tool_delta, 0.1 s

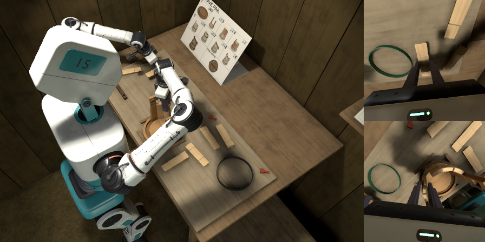R -68 1170 863, -1 100 0, -32 0 -95, 24. L -125 1241 1163, 29 94 17, -55 1 84, 32. Base. Camera 1299, 0 83 56, 100 0 0

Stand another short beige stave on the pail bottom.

R500500496 L495477477506508494468 B500500500
